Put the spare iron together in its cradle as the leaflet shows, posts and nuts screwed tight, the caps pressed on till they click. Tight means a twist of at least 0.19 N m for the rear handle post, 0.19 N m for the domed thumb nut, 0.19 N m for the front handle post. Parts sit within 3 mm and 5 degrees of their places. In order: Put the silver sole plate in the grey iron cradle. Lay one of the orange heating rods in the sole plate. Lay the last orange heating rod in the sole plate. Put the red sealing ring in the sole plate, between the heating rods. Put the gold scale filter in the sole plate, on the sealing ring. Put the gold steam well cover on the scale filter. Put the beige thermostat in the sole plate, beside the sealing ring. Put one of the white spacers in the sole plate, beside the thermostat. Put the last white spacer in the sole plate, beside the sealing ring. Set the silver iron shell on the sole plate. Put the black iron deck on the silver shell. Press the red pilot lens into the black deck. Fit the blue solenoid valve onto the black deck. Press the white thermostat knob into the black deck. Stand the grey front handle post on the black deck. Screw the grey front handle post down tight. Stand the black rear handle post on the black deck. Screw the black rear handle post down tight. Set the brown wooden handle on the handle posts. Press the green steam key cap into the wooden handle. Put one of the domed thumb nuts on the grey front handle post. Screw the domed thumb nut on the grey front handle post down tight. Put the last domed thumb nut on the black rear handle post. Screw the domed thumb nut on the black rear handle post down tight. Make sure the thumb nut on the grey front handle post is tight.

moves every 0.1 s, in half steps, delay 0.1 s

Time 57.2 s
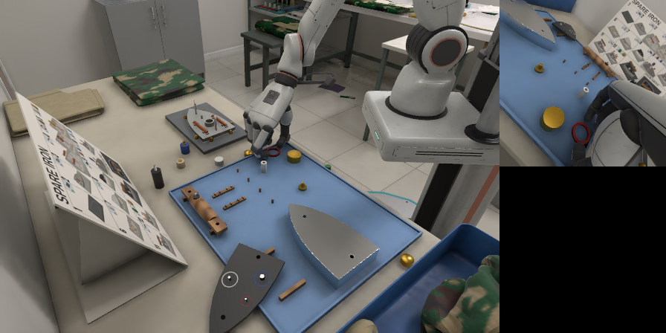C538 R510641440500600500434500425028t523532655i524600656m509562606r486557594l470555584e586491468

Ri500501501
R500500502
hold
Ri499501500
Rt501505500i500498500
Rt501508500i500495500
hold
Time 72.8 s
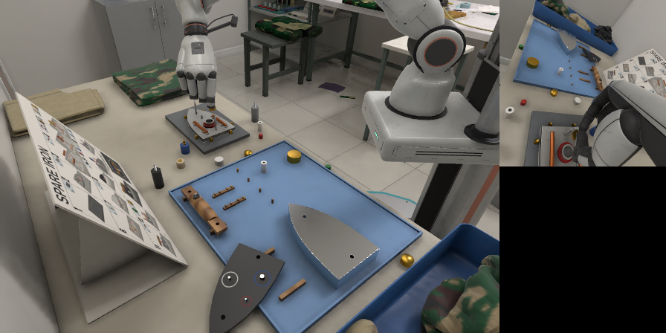C538 R463619471501600500510500401000t524554655i527576657m509563592r486560582l469558574e547521484

R498536506
R502516498
hold
Rt500503498i500497498
Rm500500502r500499501l501499501
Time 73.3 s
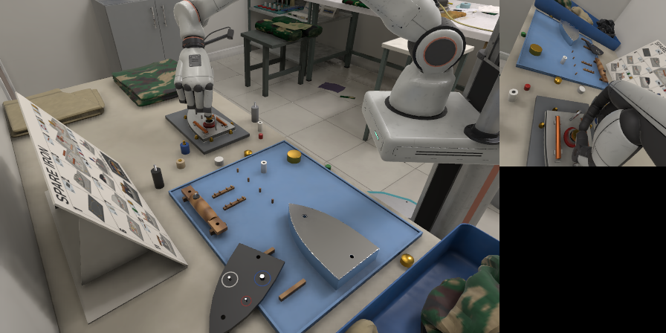C538 R462626473500600500510500401000t524554655i527576657m509563592r486560582l469558574e546523484

Rm500499503r500499502l501499502
Rm500499504r500499503l501499502
Rl501500502
R502498498
hold
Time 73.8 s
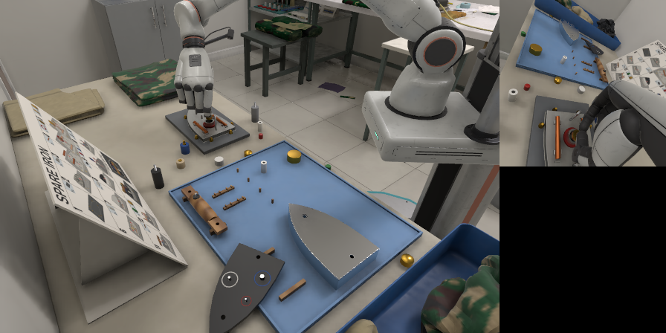C538 R462626473500600500510500401000t524554655i526576657m509562596r486559585l470557577e546523484

hold
hold
R502500500
R502504498
R502508498
R502506498
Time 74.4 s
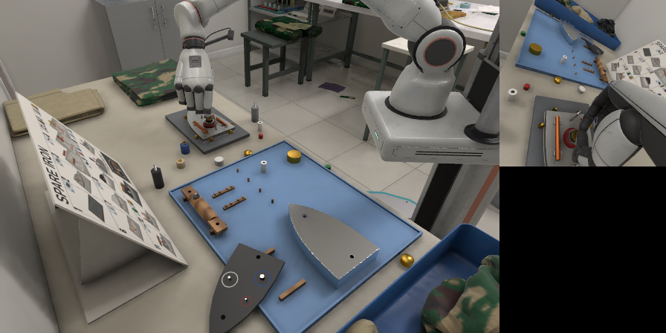C538 R462627472500600500510500401000t524554655i526576657m509562596r486559585l470557577e546523484

R502502500
R502502500
hold
R502502500
R502504500
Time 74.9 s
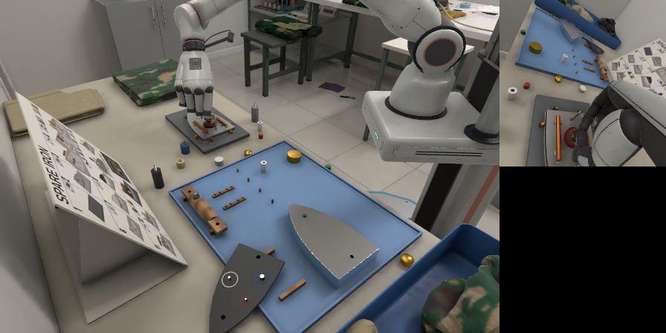C538 R462628472500600500510500401000t524554655i526576657m509562596r486559585l470557577e546524484

R502508500
R502508500
R502508500
R502508500
R502506500
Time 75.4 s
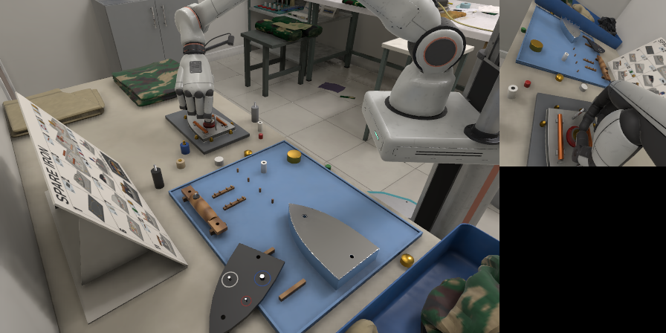C538 R462631472500600500510500401000t524554655i526576657m509562596r486559585l470557577e545525484

R500502500
R500502500
hold
R502498500
hold
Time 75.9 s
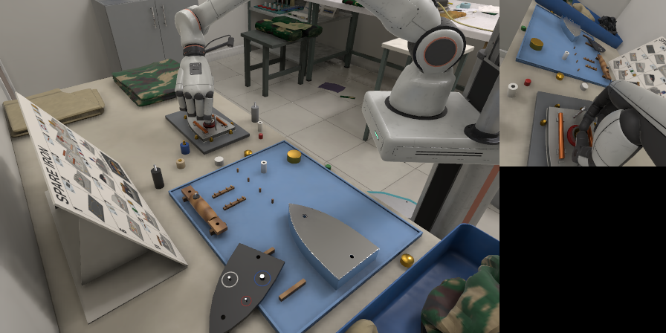C538 R462632472500600500510500401000t524554655i526575657m509562596r486559585l470557577e545525484

hold
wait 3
Ri500498500
Rt500501500i500499500
Rt500499500i500501500
Rt500498500
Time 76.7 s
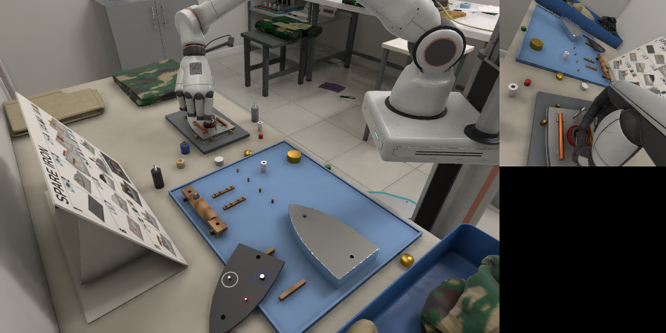C538 R462631472500600500510500401000t524554655i526576657m509562596r486559585l470557577e545525484

Rt500497500i500503500
Rt500495500i499507500m500500503r500500503l500499502
Rt500498500m500498505r500498504l500498504
Rm499500507r500497505l501498504
Rm499500503r500498504l501499503
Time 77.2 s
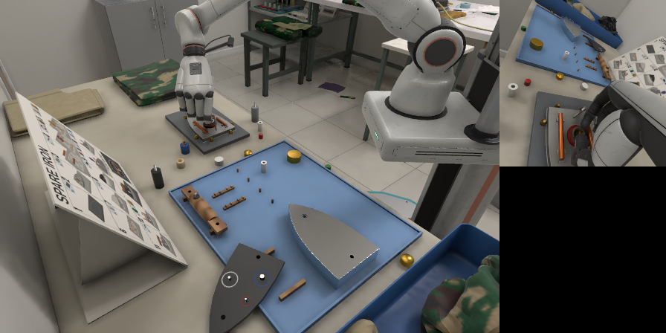C538 R462632472500600500510500401001t524549655i526583657m509561601r486557590l470555581e545525484

Rm500501503r500500503l500500503
R502494500m500501503r500501502l500500502
R504474500r500501502l500500502
R508450496
R529436483
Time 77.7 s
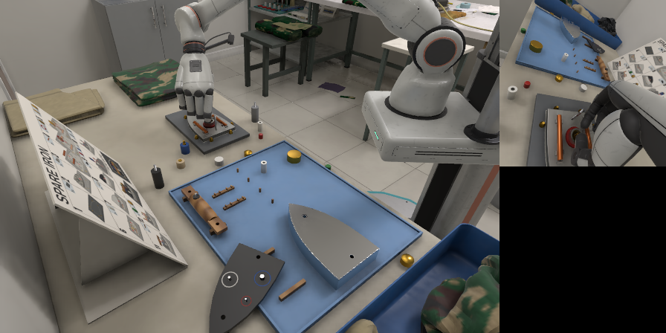C538 R462626472500600500510500401002t524550655i525584657m509562605r486557594l470555585e547522483

R553438466
R572456453
R580474445
R586490444
R588496444
